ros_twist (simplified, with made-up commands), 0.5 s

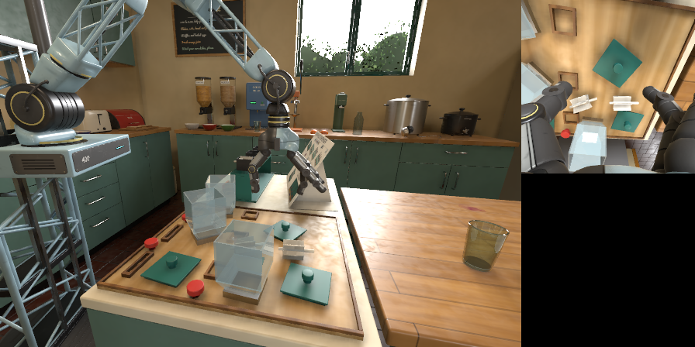R 750 -130 161, 2 -1 -100, 98 -21 2, 109, tips 0 -67 176, 30 125 157, 0 65 178, -30 124 158. Base. Camera 651 -780 394, 7 96 -28, 100 -7 1

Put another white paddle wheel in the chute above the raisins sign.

twist: {linear: {x: 0.058, y: -0.201, z: -0.075}, angular: {x: 0.00, y: 0.01, z: 0.05}}
gripper: {position: 0.109}
thumb: {thumb_x: 0.000, thumb_y: 0.000, thumb_z: 0.000}
index: {index_x: 0.000, index_y: 0.000, index_z: 0.000}
middle: {middle_x: 0.000, middle_y: 0.000, middle_z: 0.000}
ring: {ring_x: 0.000, ring_y: 0.000, ring_z: 0.000}
cmd_vel: {linear: {x: 0.000, y: 0.000}, angular: {z: 0.000}}
